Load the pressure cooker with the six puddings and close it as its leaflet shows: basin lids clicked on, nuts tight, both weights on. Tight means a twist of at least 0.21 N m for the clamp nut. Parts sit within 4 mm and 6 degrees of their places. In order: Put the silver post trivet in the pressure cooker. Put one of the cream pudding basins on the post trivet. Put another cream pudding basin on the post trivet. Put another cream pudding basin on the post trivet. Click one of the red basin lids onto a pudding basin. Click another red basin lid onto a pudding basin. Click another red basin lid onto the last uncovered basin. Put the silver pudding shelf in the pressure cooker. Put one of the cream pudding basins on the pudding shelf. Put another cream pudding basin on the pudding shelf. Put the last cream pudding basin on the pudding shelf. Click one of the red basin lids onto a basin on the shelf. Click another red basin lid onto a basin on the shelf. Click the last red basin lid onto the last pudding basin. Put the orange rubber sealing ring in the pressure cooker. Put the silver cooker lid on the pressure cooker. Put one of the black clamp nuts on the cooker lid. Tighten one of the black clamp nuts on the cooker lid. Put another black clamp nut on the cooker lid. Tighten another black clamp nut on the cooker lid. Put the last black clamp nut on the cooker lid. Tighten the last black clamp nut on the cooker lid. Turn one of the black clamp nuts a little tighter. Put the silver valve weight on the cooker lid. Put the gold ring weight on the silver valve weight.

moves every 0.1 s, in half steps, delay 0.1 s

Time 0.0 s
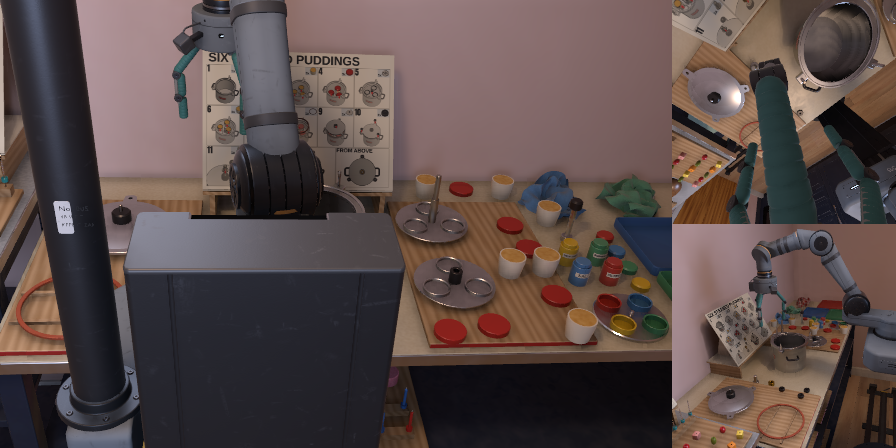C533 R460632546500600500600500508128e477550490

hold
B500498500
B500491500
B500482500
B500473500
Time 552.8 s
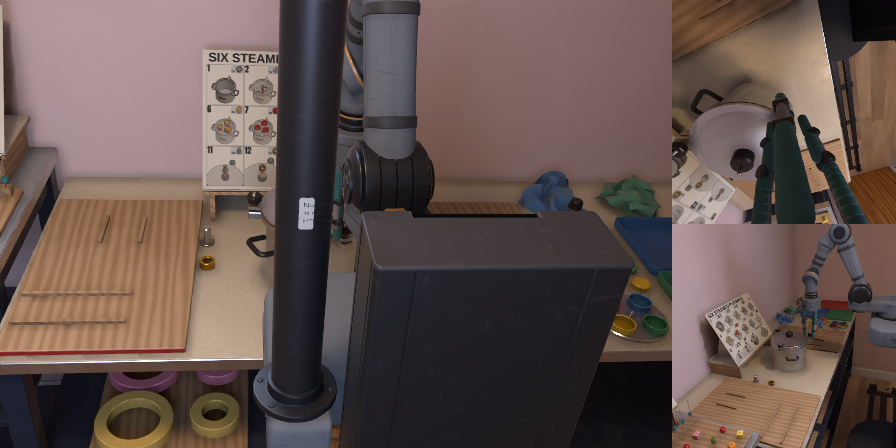C533 R517667516501600502548501412043e521543483

R499500502500440500500
R500500500500440500500
R500500500500440500500
R500500500498442499500
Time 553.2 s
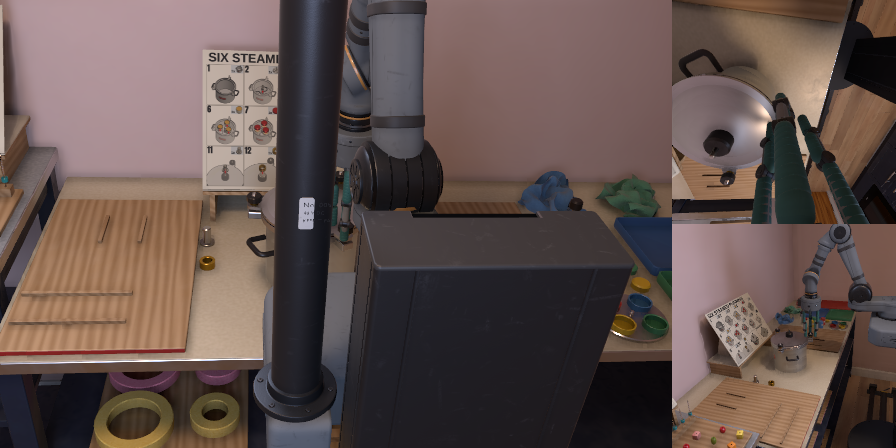C533 R517667516500600502583501444043e523543483

R500500500498442499500
R499500502499440502500
R500500500499440502500
R500500500500440500500
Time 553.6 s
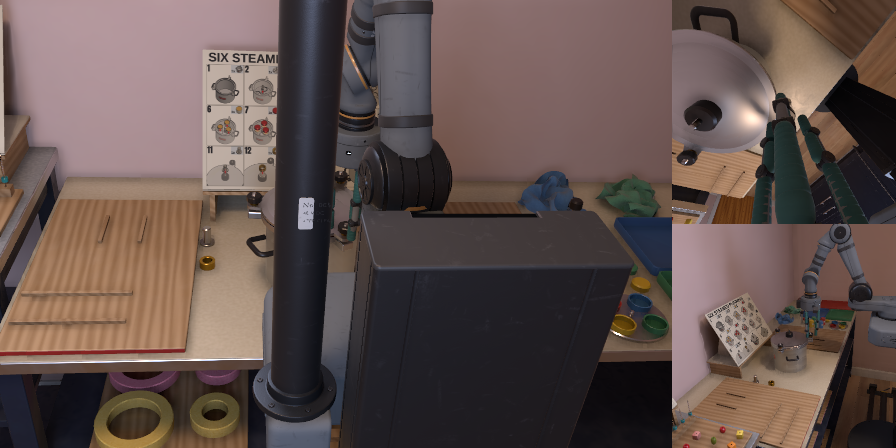C533 R517667516500600501599501486043e525543484

R500500500500440500500
R500500500500454500500
R501500498500480500500
hold
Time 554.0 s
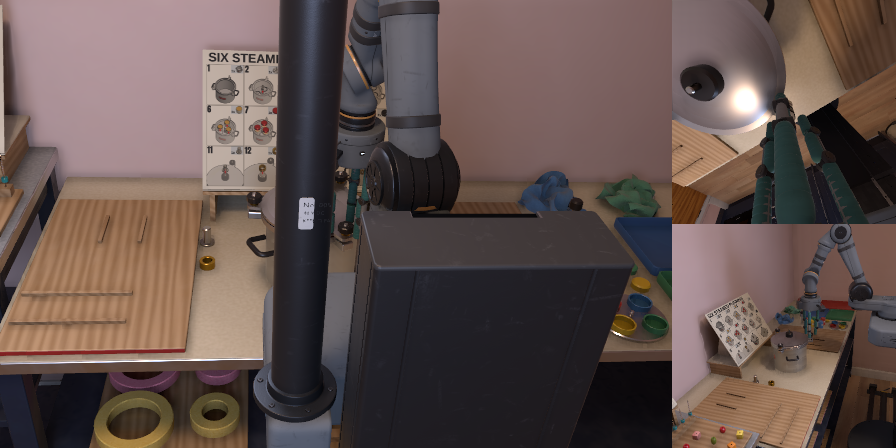C533 R517667516499600501597500524043e526544484

R500500500
hold
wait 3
R500500500500500500460
R500500500500500500460
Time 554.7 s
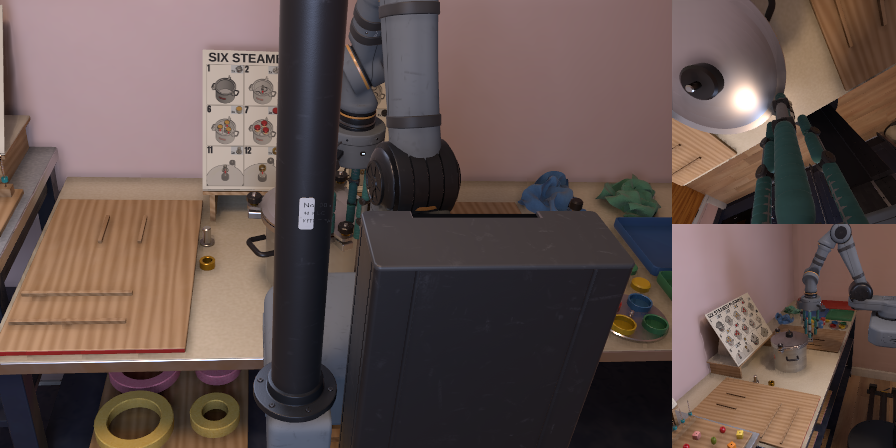C533 R517667516499600501597500524043e526544484

R500500500500500500460
hold
hold
hold
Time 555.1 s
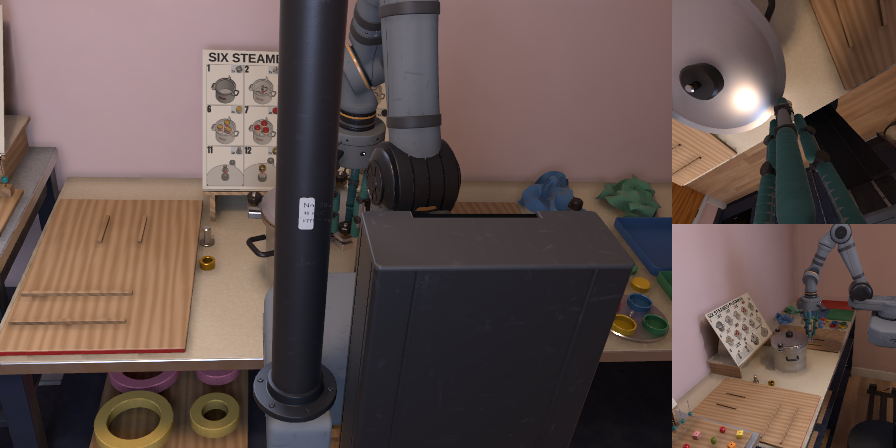C533 R517667516499600501597500524028e526544484

hold
hold
hold
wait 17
R500500500500516500500
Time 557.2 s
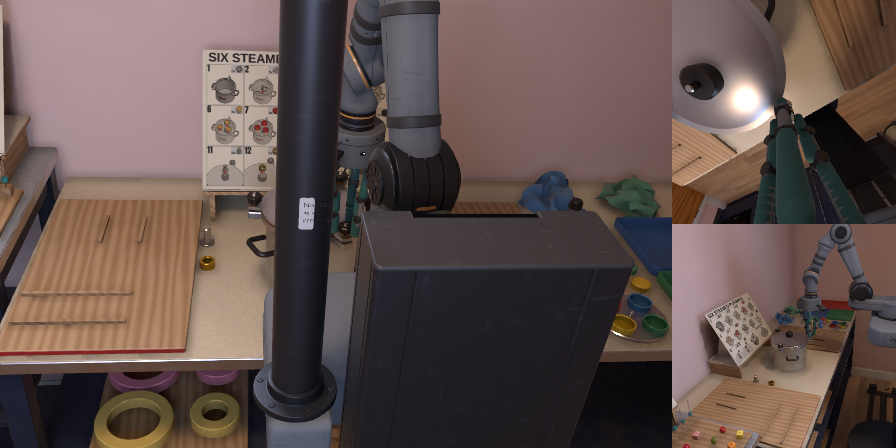C533 R517667516499600501597500524028e526544484

R500500500500548500500
R500500500500572500500
R500500500500578500500
R500500500499578502500
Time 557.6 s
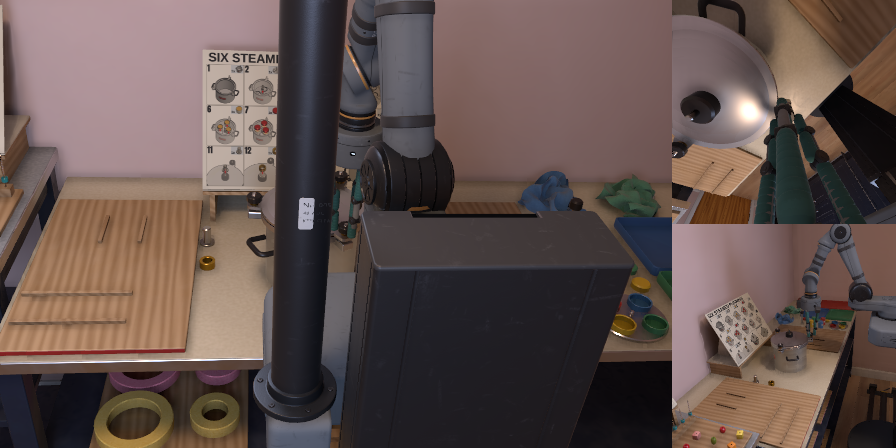C533 R517667516500600501599500484028e525543484

R500500500499578502500
R500500500500576500500
R500500500500576500500
R500500500500578500500
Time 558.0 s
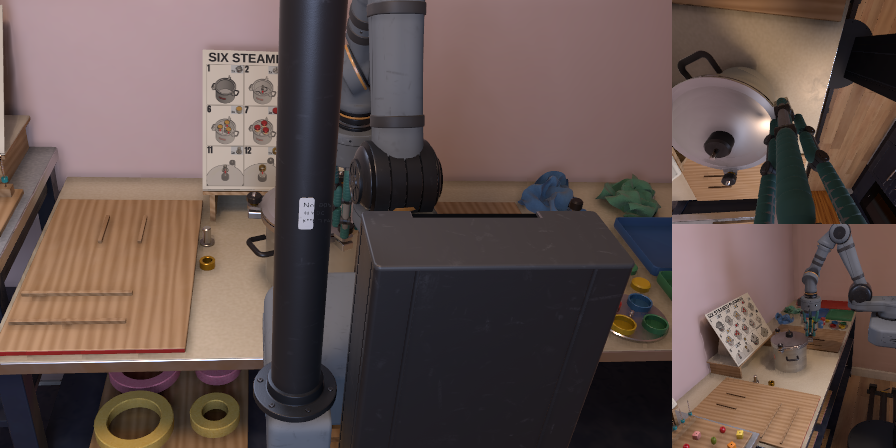C533 R517667516500600501573501432028e523543484

R500500500500578500500
R500500500502578501500
R500500500502578501500
R500500500500576500500
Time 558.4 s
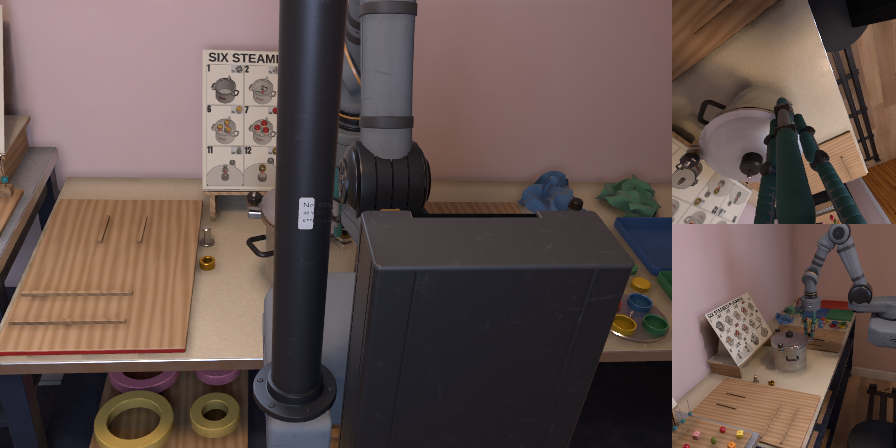C533 R517667516501600501521501402028e520544483

R500500500500576500500
R500500500500578500500
R500500500502578501500
R500500500502578501500
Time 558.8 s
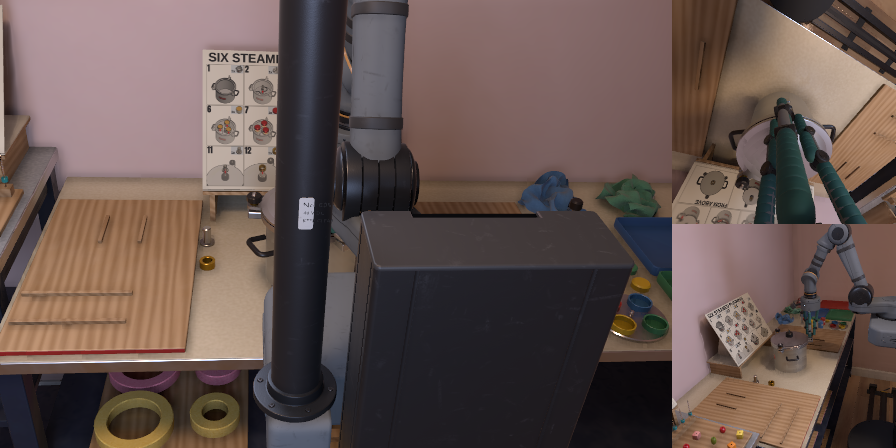C533 R517667516501600501463501407028e518544483

R500500500500578500500
R500500500500578500500
R500500500502576501500
R500500500502576501500
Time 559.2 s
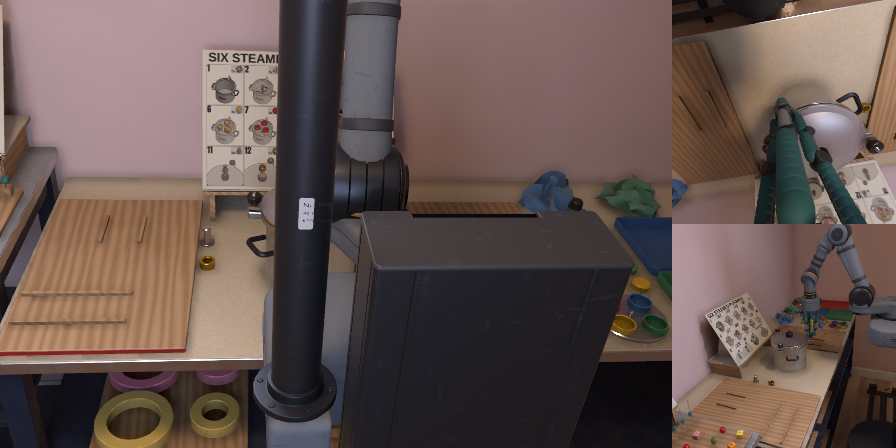C533 R517667516501600500417501444028e516545482

R500500500500560500500
R500500500500528500500
hold
hold
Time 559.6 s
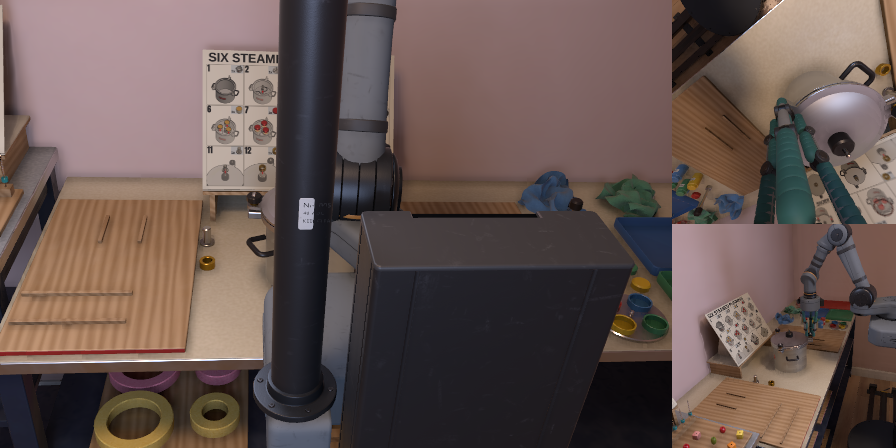C533 R517667516501600500403501476028e515545482

R500500500500500500515
hold
hold
hold
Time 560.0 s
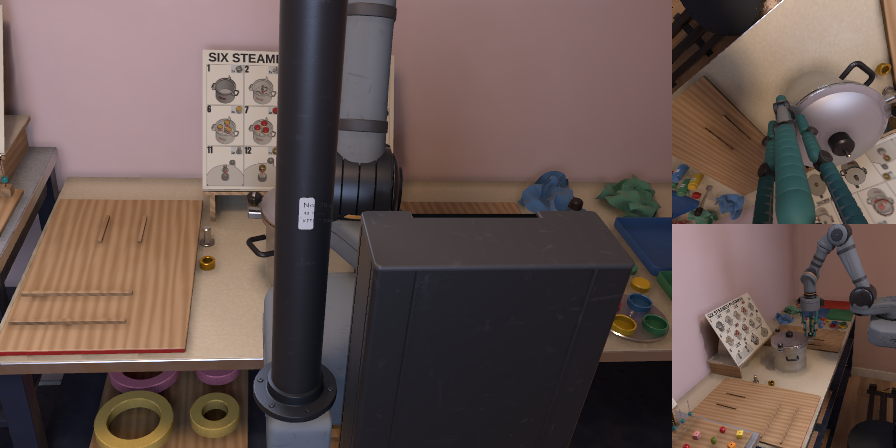C533 R517667516501600500403501476040e515545482

hold
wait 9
R500500500500486500500
R500500500500462500500
R500500500500444500500
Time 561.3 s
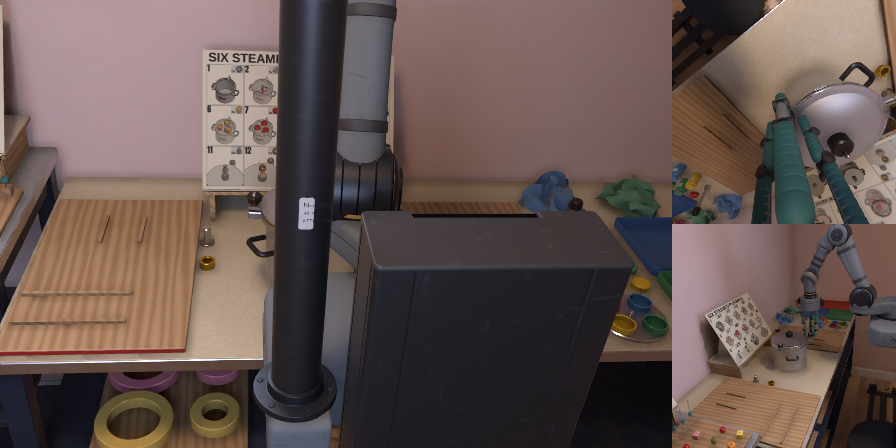C533 R517667516501600500404501472043e515545482

R500500500500440500500
R502500501500440500500
R500500500500440500500
R500500500500440500500
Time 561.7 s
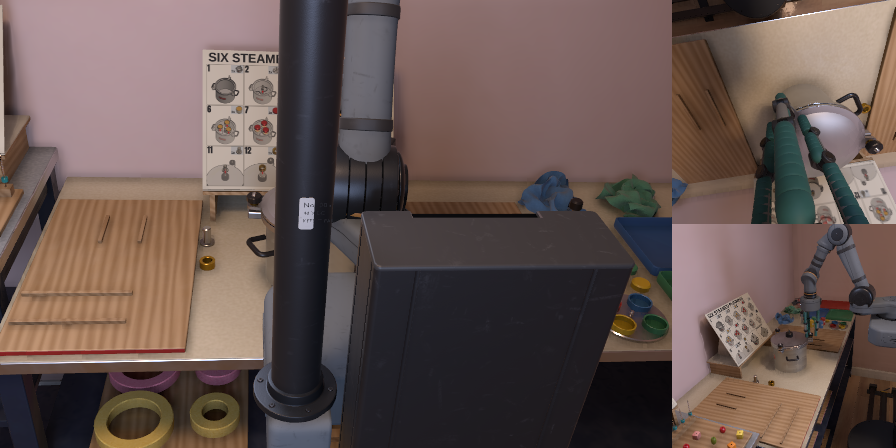C533 R517667516501600500426501433043e516545482

R500500500500440500500
R502500501500440500500
R500500500500440500500
R500500500500442500500
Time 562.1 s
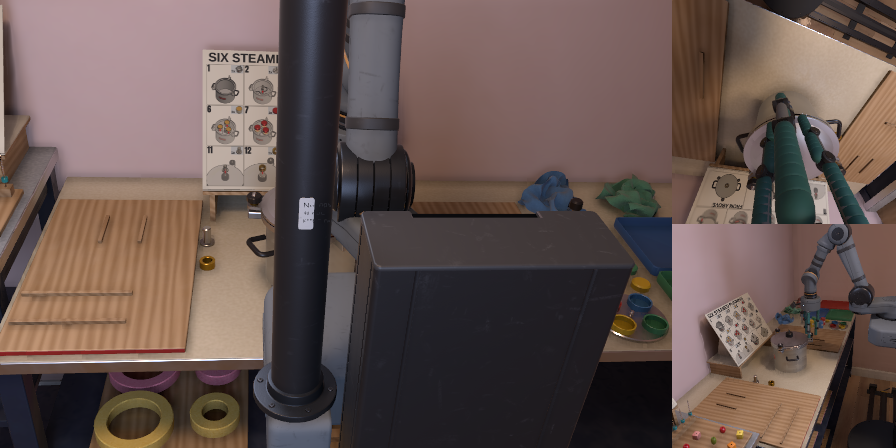C533 R517667516501600501464502407043e517544482

R500500500500442500500
R500500500500440500500
R498500499500440500500
R498500499500440500500
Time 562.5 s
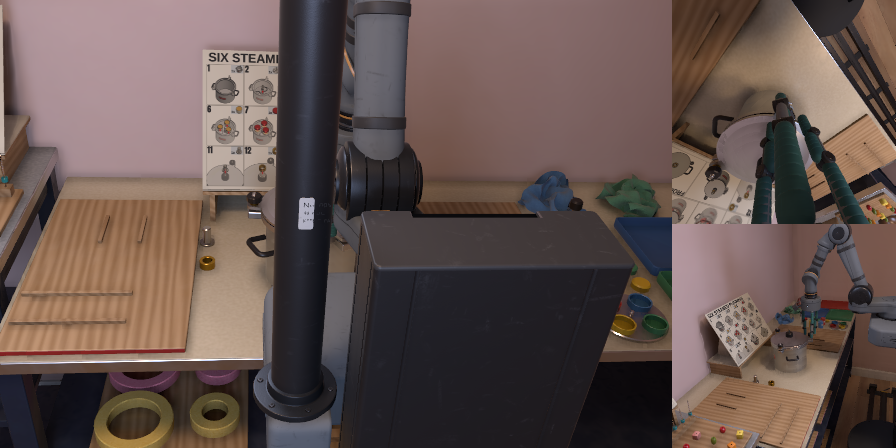C533 R517667516501600502509502400043e519544483

R500500500500440500500
R500500500499440502500
R500500500499440502500
R502500501500440500500
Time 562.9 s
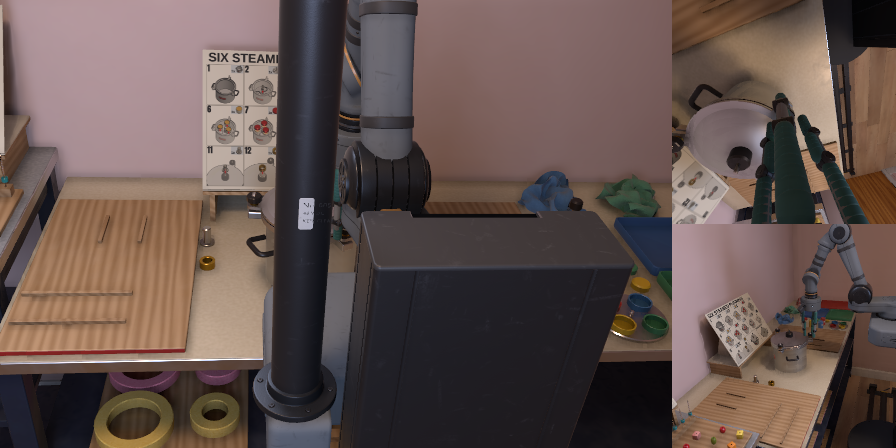C533 R517667516500600502553502415043e521543483

R500500500500440500500
R500500500500440500500
R500500500500442500500
R500500500500442500500
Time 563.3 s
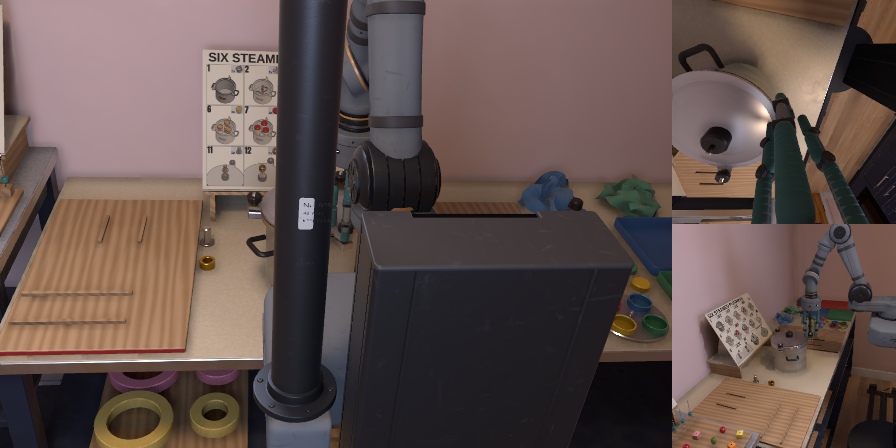C533 R517667516500600502586501448043e523543483

R500500500500440500500
R500500500500440500500
R499500502500440500500
R499500502500440500500
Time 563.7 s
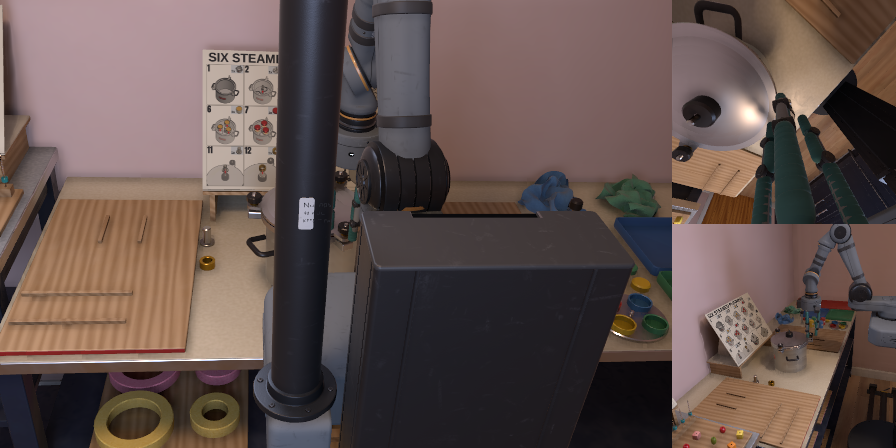C533 R517667516499600502600501492043e525543484

R500500500500454500500
R501500498500478500500
hold
hold
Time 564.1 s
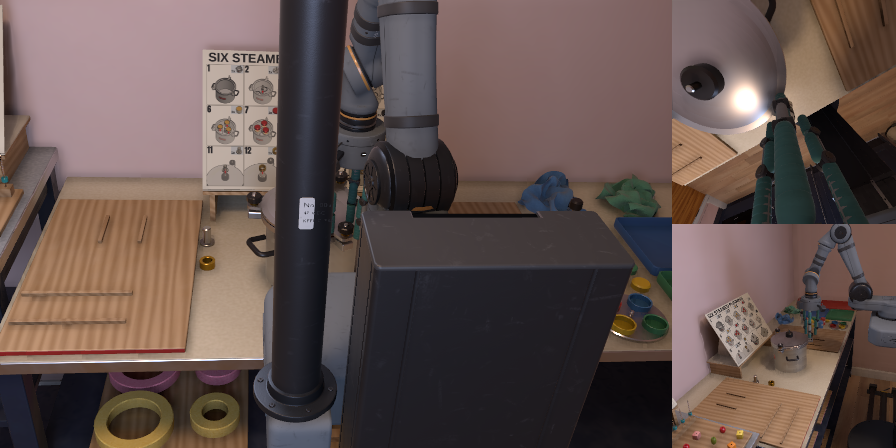C533 R517667516499600502597501525043e526543484

hold
hold
hold
R498500499
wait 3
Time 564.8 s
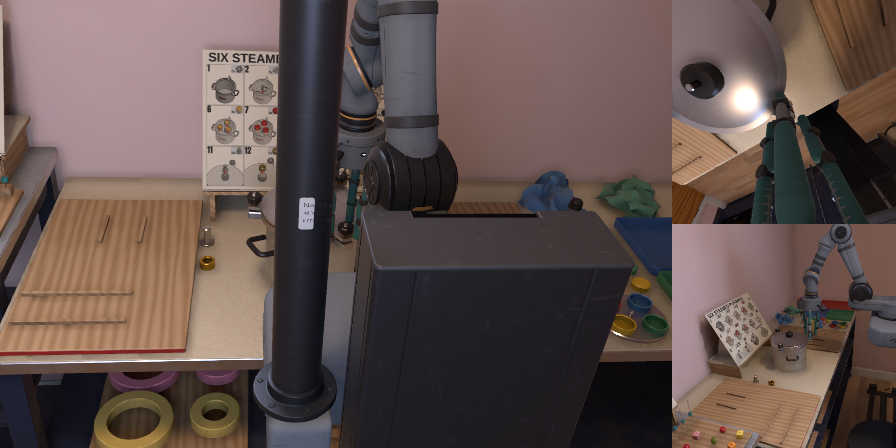C533 R517667516499600502597501524043e526543484

R500500500500500500460
R500500500500500500460
R500500500500500500460
hold
hold
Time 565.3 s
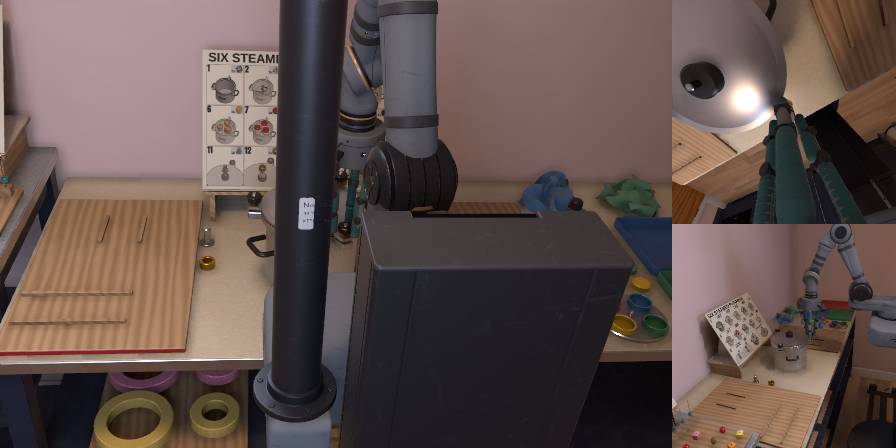C533 R517667516499600502597501524030e526543484

hold
hold
hold
hold
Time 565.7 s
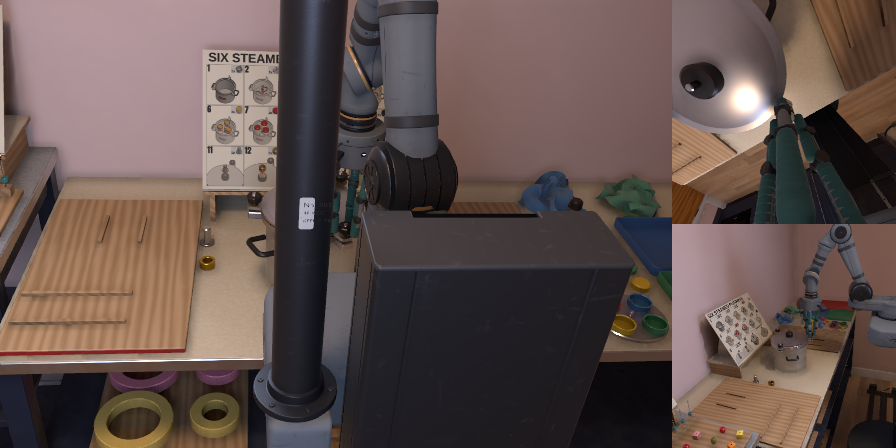C533 R517667516499600502597501524028e526543484

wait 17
R500500500500518500500
R499500502499550502500
R499500502499572502500
R499500502500578500500
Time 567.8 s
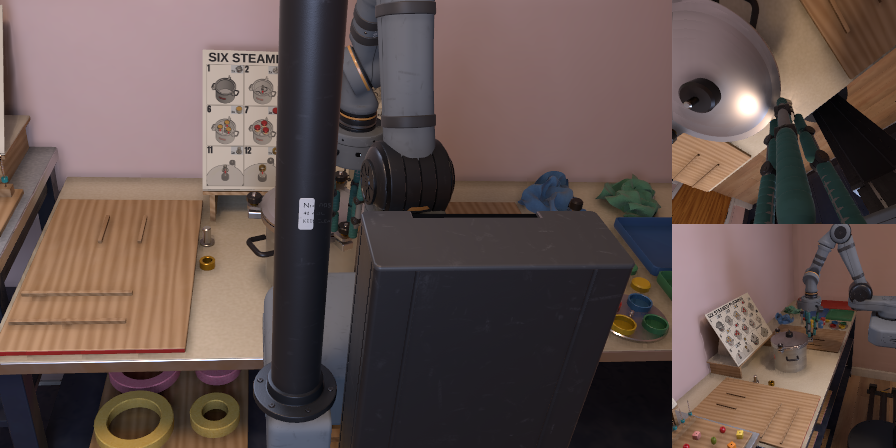C533 R517667516499600502600501499028e525543484

R499500502500578500500
R500500500500576500500
R500500500500576500500
R500500500500578500500
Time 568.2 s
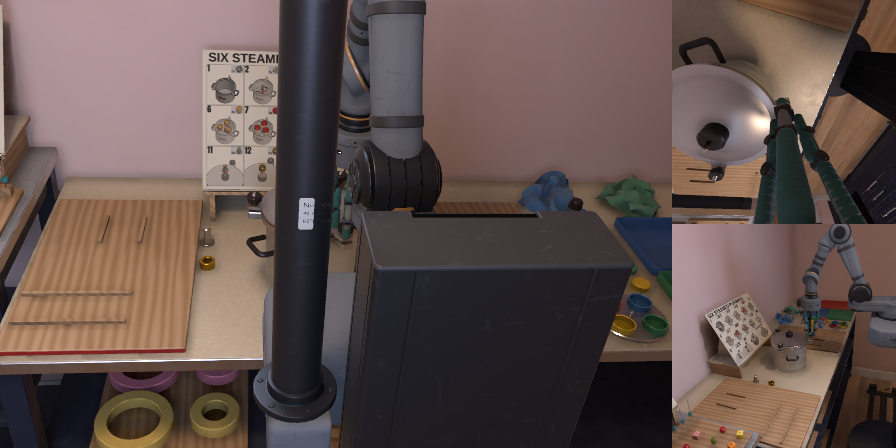C533 R517667516500600502582501443028e523543483

R500500500500578500500
R500500500499578502500
R500500500499578502500
R500500500500576500500
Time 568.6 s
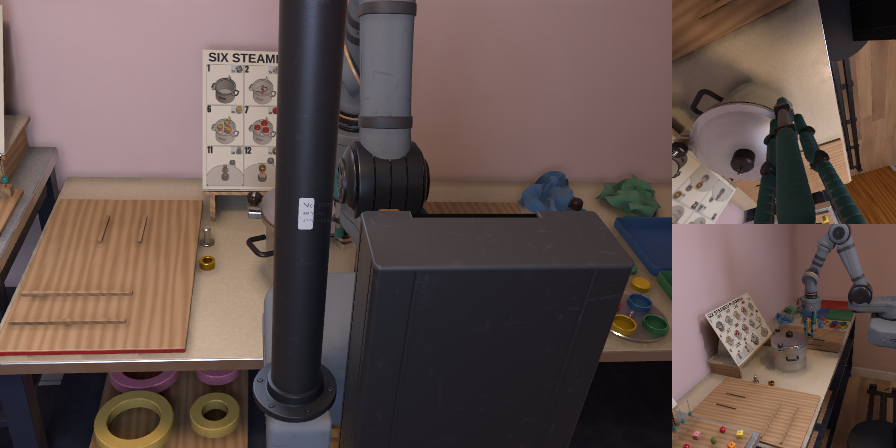C533 R517667516500600502536501407028e520544483

R500500500500576500500
R500500500500578500500
R500500500500578500500
R500500500500578500500
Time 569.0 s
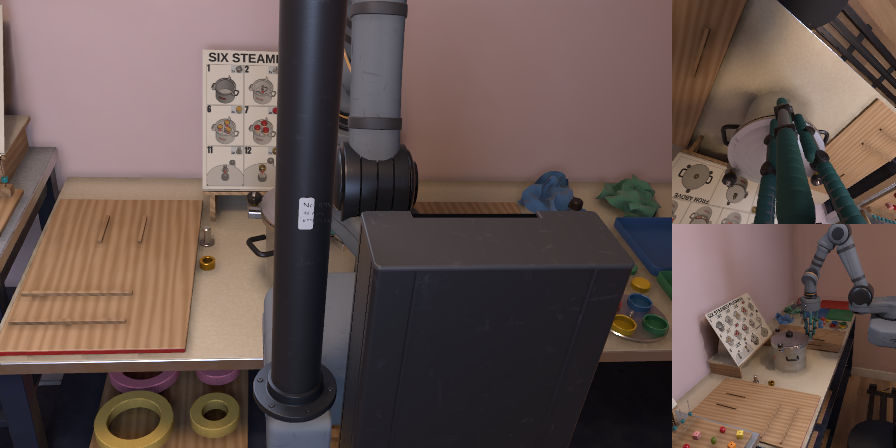C533 R517667516501600501477501403028e518544483

R500500500500578500500
R500500500500576500500
R500500500502576501500
R500500500502578501500
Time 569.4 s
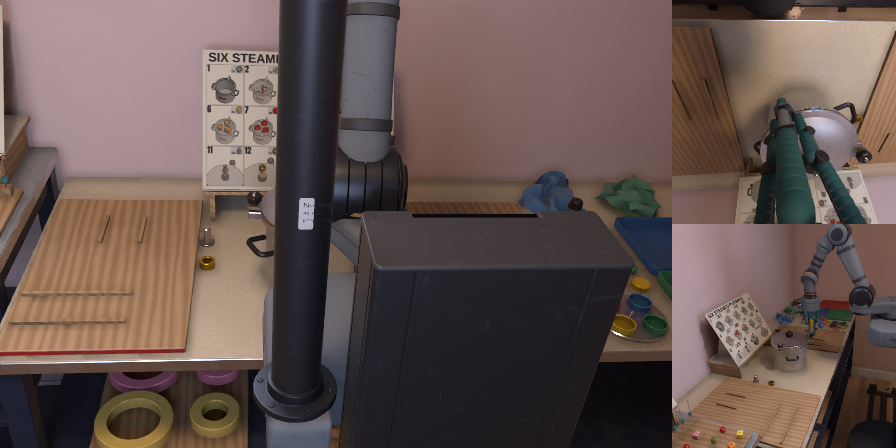C533 R517667516502600500426501432028e516545482

R500500500500578500500
R500500500500560500500
R500500500500528500500
hold
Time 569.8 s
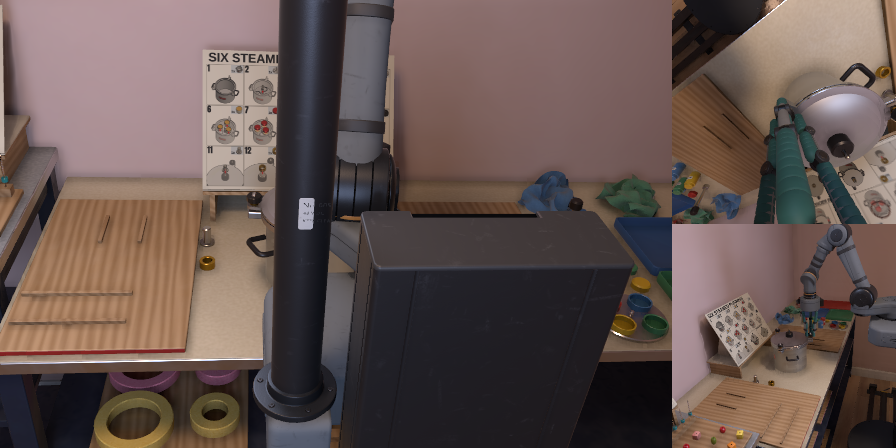C533 R517667516502600500403501475028e514545482

hold
R500500500500500500515
hold
hold
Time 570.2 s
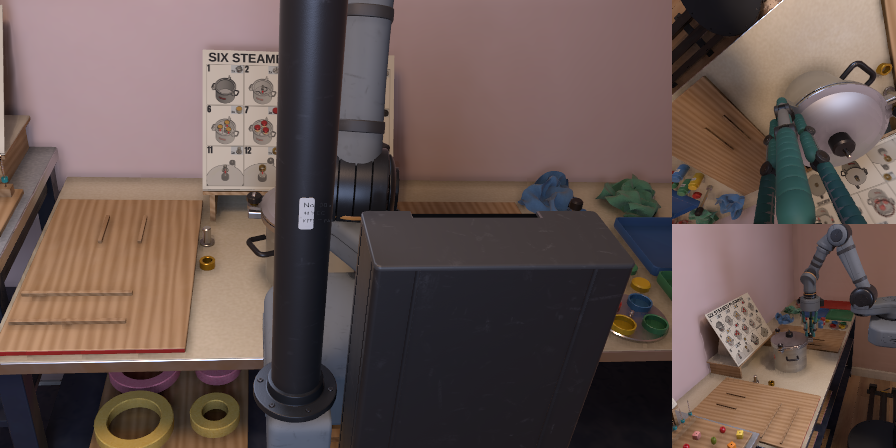C533 R517667516502600500403501476031e514545482

hold
hold
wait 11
R500500500501500503500
hold
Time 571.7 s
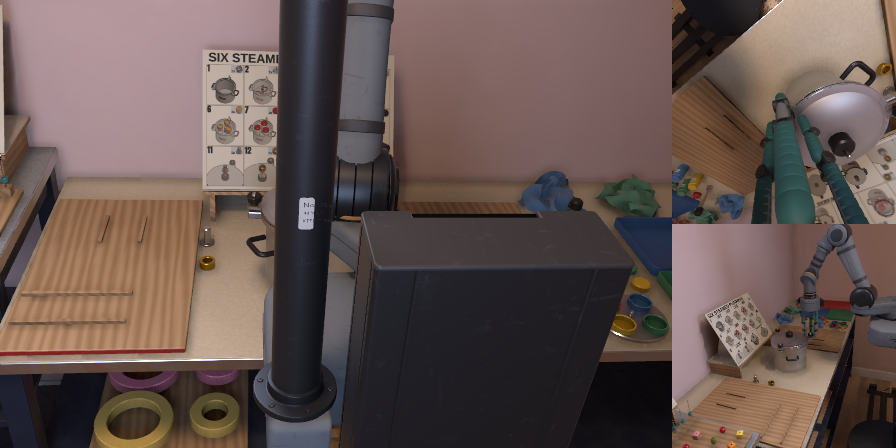C533 R517667516502600500403501476043e514545482

R500500500
R500500500502500501500
hold
R500500500
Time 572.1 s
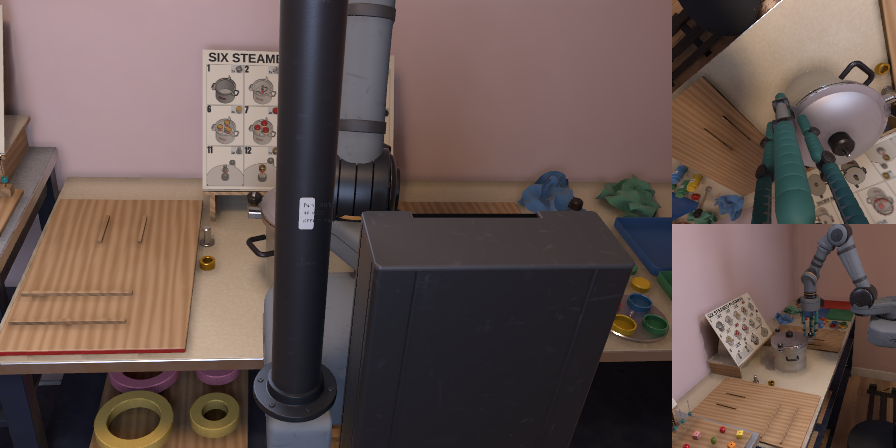C533 R517667516500600500403500476043e515545482

hold
hold
R500500500500486500500
R500500500500462500500
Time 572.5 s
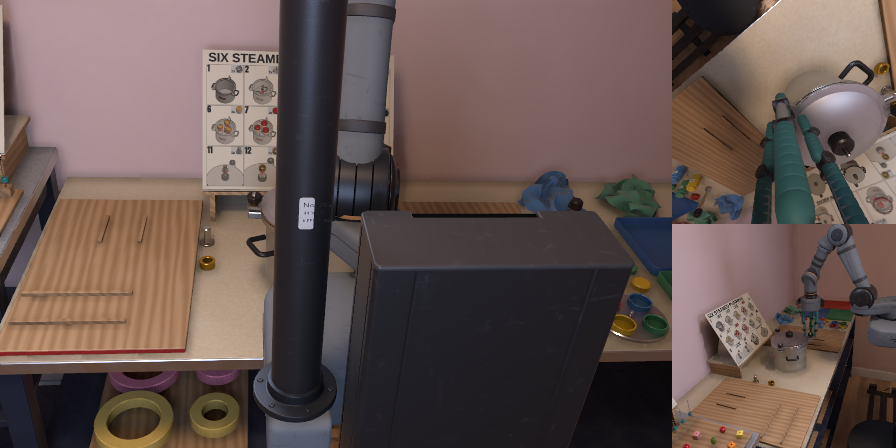C533 R517667516500600501403500475043e515545481

R500500500500444500500
R500500500500440500500
R500500500500440500500
R500500500500440500500
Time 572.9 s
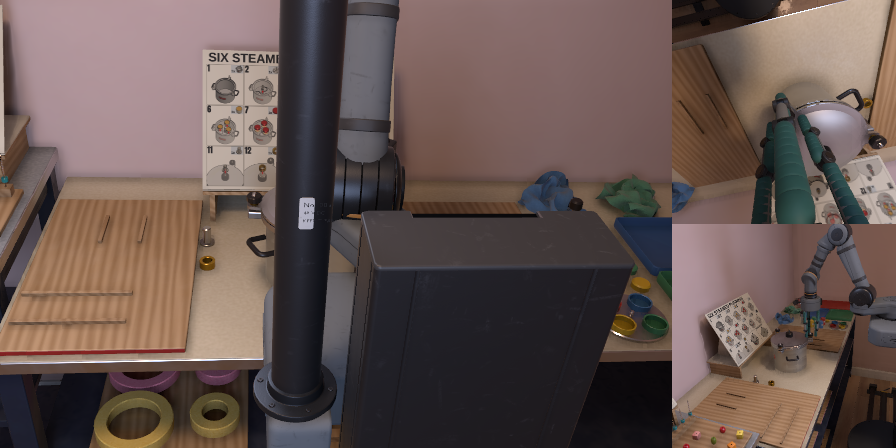C533 R517667516500600501422501438043e516545482

R500500500500440500500
R500500500500440500500
R500500500500440500500
R500500500500440500500
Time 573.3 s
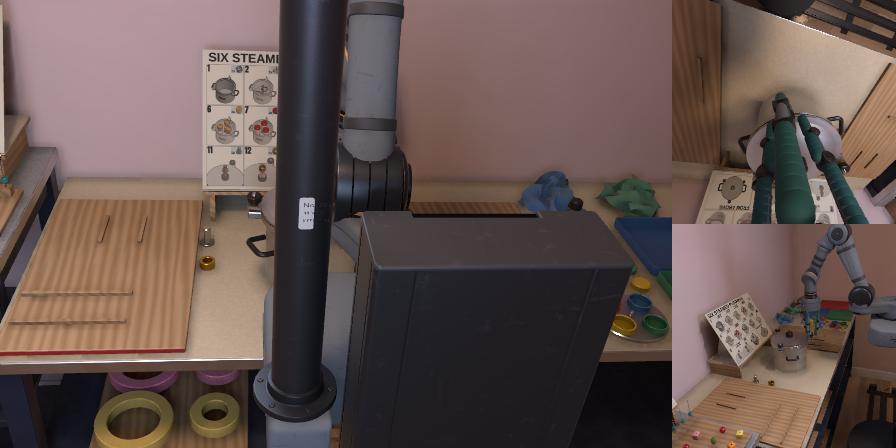C533 R517667516500600501458501409043e517544482

R500500500500440500500
R500500500500442500500
R500500500500442500500
R501500498500440500500
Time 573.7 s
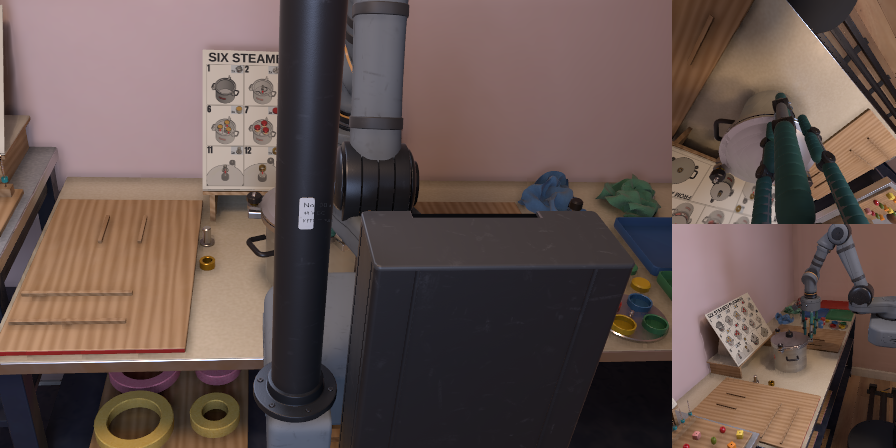C533 R517667516500600501503501400043e518544483

R501500498500440500500
R500500500500440500500
R499500502500440500500
R499500502498440499500
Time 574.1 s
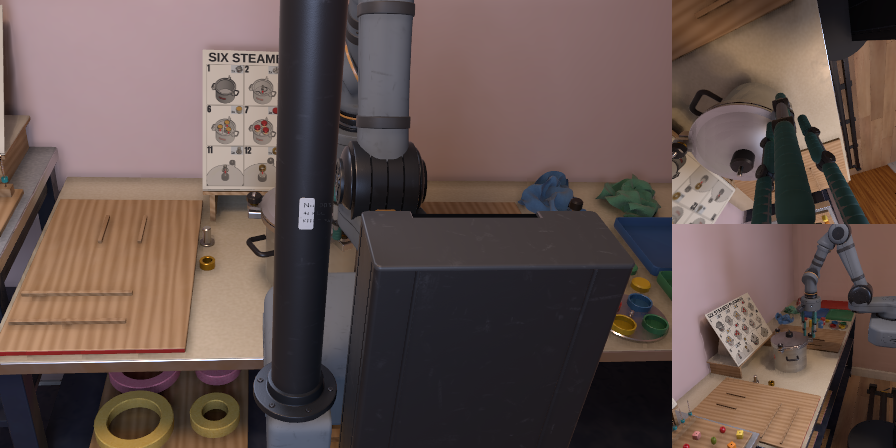C533 R517667516500600501548501412043e520544483

R500500500498440499500
R500500500500440500500
R501500498500440500500
R501500498499442502500
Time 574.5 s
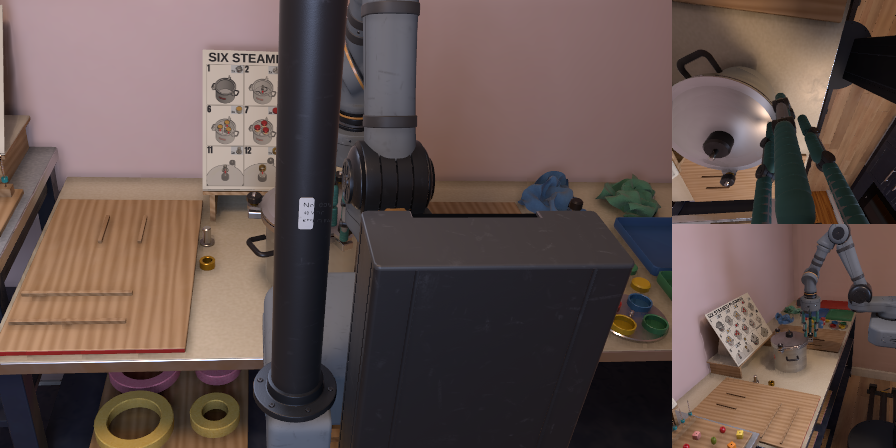C533 R517667516500600501582500443043e521544484

R500500500499442502500
R500500500500440500500
R500500500500440500500
R500500500500440500500
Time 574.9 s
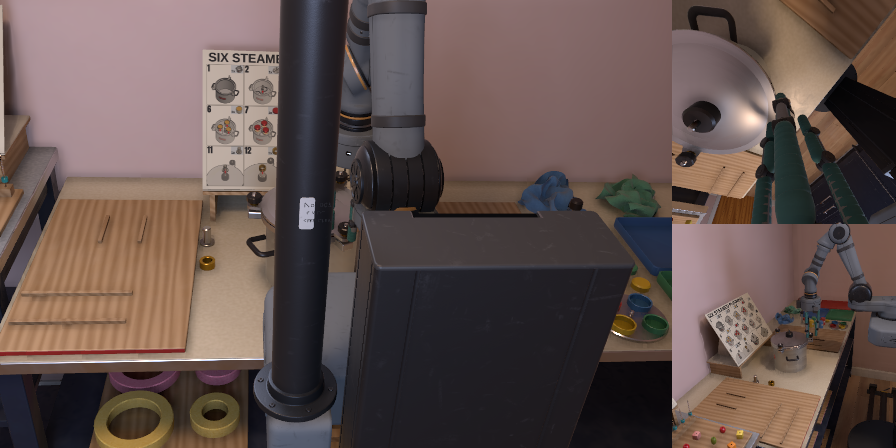C533 R517667516500600501599500486043e523544484

R499500502500440500500
R502500501500454500500
R500500500500480500500
R500500500500496500500
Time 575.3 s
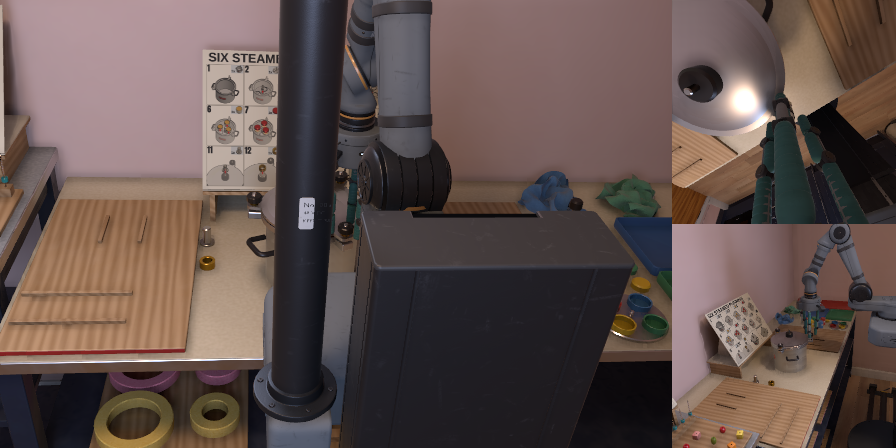C533 R517667516500600501597500524043e524544484

hold
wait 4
R498500499500500500460
R498500499500500500460
R500500500500500500460
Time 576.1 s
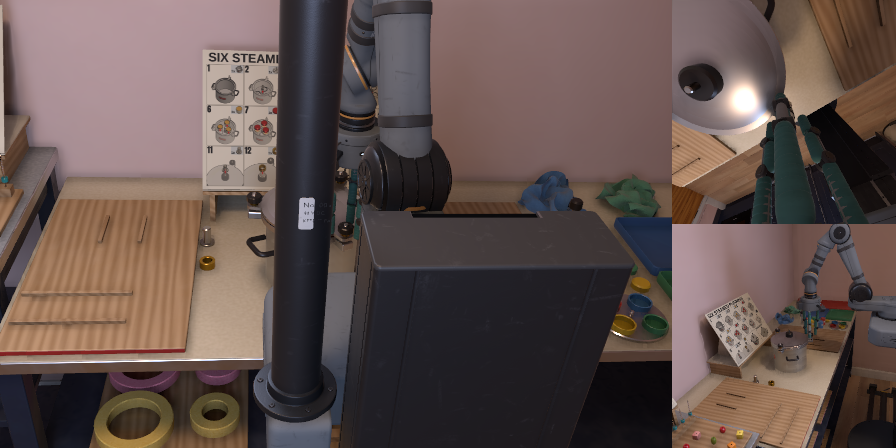C533 R517667516500600501597500524043e524544484

R500500500500500500461
hold
R500500500
hold
